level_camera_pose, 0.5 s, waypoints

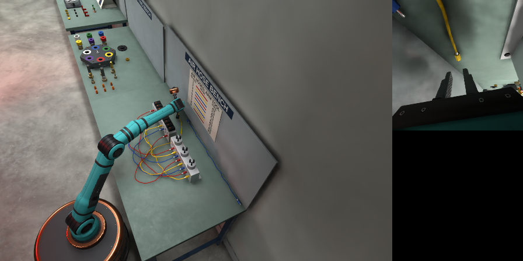R -30 1386 1375, -1 73 69, -96 19 -22, 26. Base. Camera 1450, 7 77 63, 100 -9 0
R493847594499573569404519478026 B500500500

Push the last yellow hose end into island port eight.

R493858594499573569404519478020
